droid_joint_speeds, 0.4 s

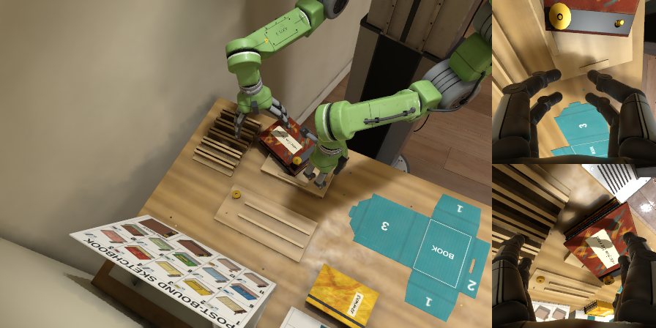R joints 4 -41 54 87 148 123 -2, 362 -171 89, 4 19 -98, -73 67 10, 126, tips 19 -74 147, 18 74 147, -18 74 147, -18 -74 147. L joints -25 -18 31 95 128 138 147, 371 58 88, 0 0 -100, -99 10 0, 34, tips 19 25 147, 18 -25 147, -18 -25 146, -18 25 147. Torso joints 839. Base. Camera 779 252 1014, -28 -36 -89, -66 75 -9

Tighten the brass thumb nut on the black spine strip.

[0.07, -0.17, 0.02, 0.08, 0.10, -0.08, -0.71, 0.00, 0.000, 0.000, 0.000, 0.000, 0.000, 0.000, 0.000, 0.000, 0.000, 0.000, 0.000, 0.000, 0.00, -0.01, 0.02, 0.00, -0.03, 0.03, -0.02, 0.73, 0.000, 0.000, 0.000, 0.000, 0.000, 0.000, 0.000, 0.000, 0.000, 0.000, 0.000, 0.000, 0.000, 0.000, 0.000, 0.000]
